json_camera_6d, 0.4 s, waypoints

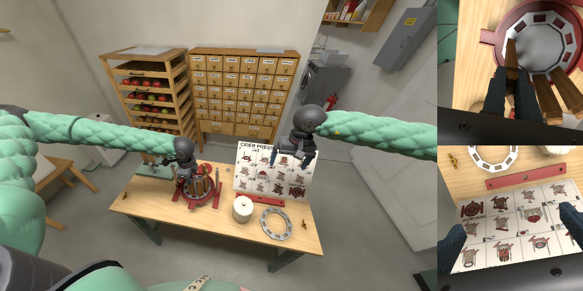R 274 75 581, 0 74 67, -99 -11 13, 110. L -136 164 690, 0 74 67, 17 -66 73, 11. Camera 799, 0 -74 -67
{"right": {"position": [0.274, 0.075, 0.581], "rotation": [-0.172, 0.660, -0.732, -0.985, -0.113, 0.129], "gripper": 0.110}, "left": {"position": [-0.136, 0.164, 0.690], "rotation": [-0.986, -0.113, 0.122, 0.166, -0.658, 0.735], "gripper": 0.011}}

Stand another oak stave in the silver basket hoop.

{"right": {"position": [0.274, 0.075, 0.581], "rotation": [-0.172, 0.660, -0.731, -0.985, -0.113, 0.129], "gripper": 0.110}, "left": {"position": [-0.134, 0.167, 0.693], "rotation": [-0.986, -0.114, 0.125, 0.169, -0.660, 0.732], "gripper": 0.000}}
